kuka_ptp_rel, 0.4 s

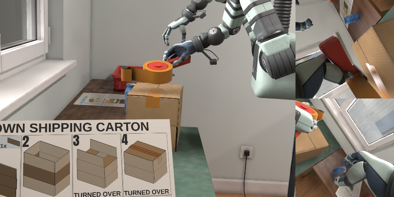R joints 158 45 57 119 63 -18 -29, 448 -178 1106, 0 0 -100, 97 25 0, 49, tips 13 9 105, 18 71 105, 3 71 105, -10 71 102. L joints 155 -10 64 126 70 10 -22, 449 34 1046, 55 61 -57, -74 67 0, 15, tips 16 -24 104, 17 -53 104, 2 -51 104, -10 -48 101. Torso joints 672. Base. Camera 313 1687 1274, 13 -97 -22, -99 -14 4

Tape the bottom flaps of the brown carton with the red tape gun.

R: PTP_REL {A1 0.01, A2 0.14, A3 -0.06, A4 -0.02, A5 0.00, A6 0.00, A7 -0.14}
R: GRIP(49.8)
L: PTP_REL {A1 -0.01, A2 -0.38, A3 -0.08, A4 -0.05, A5 0.00, A6 0.11, A7 0.07}
L: GRIP(0.6)
L: SET_thumb({thumb_x -1.6, thumb_y 0.0, thumb_z 0.0})
